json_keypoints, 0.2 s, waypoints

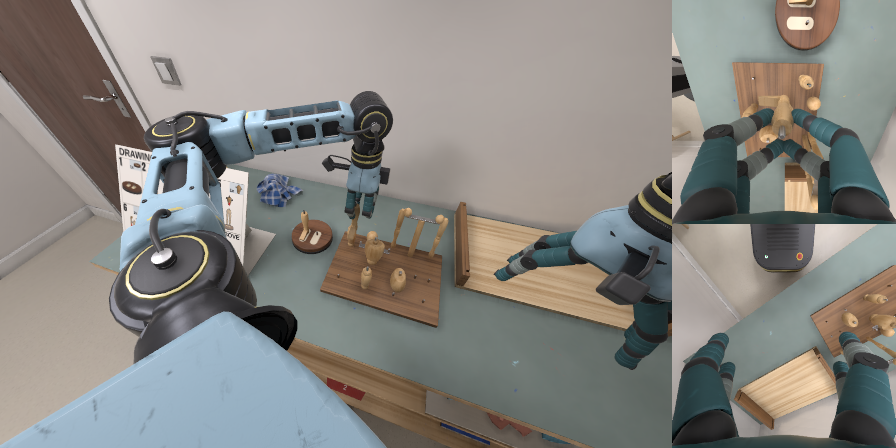R 411 7 325, 0 0 -100, 0 100 0, 112, tips 19 -66 131, 19 66 131, -19 66 131, -19 -66 131. L 421 368 205, 1 -1 -100, 84 54 0, 15, tips 19 14 131, 19 -17 131, -19 -5 128, -19 6 127. Base. Head 52 46. Camera 104 65 608, 43 55 -72, 78 -62 0
{"right": {"points": [411.4, 7.0, 445.0, 411.3, -59.1, 325.2, 411.2, 72.6, 324.9], "thumb": [18.6, -65.8, 131.2], "index": [18.6, 65.7, 131.2], "middle": [-18.6, 65.7, 131.2], "ring": [-18.6, -65.7, 131.2]}, "left": {"points": [420.1, 368.8, 324.8, 435.6, 377.4, 204.9, 406.3, 358.3, 204.8], "thumb": [18.6, 14.1, 130.6], "index": [18.6, -17.1, 130.9], "middle": [-18.6, -5.5, 127.6], "ring": [-18.6, 5.7, 127.4]}, "base": [0.0, 0.0, 0.000], "head": [0.900, 0.798]}

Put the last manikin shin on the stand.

{"right": {"points": [411.3, 7.1, 445.0, 411.2, -59.1, 325.2, 411.1, 72.6, 324.9]}, "left": {"points": [397.9, 465.4, 322.6, 407.1, 471.3, 202.7, 389.6, 459.9, 202.6], "thumb": [18.6, 0.1, 124.6], "index": [18.6, 6.8, 119.9], "middle": [-18.6, 5.5, 121.6], "ring": [-18.6, -5.3, 121.4]}, "base": [0.0, 0.2, 0.000], "head": [0.887, 0.799]}
